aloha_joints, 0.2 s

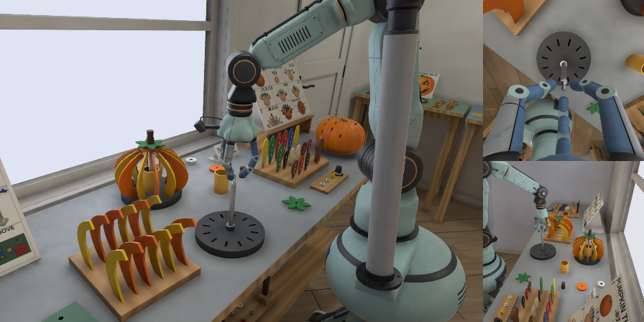R joints -39 -2 120 -6 55 118, 275 221 194, 0 1 -100, 25 -97 -1, 26, tips 0 -22 147, 18 10 146, -18 11 147. Torso joints 260. Base. Camera -187 856 564, 53 -75 -40, -80 -60 8
[-0.682, -0.032, 2.097, -0.111, 0.957, 2.054, 0.19, 0.000, -0.022, 0.147, 0.018, 0.010, 0.146, -0.018, 0.011, 0.147, 0.260, 0.000, 0.000, 0.000]

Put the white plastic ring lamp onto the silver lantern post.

[-0.634, -0.020, 2.034, -0.099, 1.011, 1.960, 0.41, 0.000, -0.038, 0.147, 0.033, 0.019, 0.146, -0.033, 0.019, 0.147, 0.260, 0.000, 0.000, 0.000]
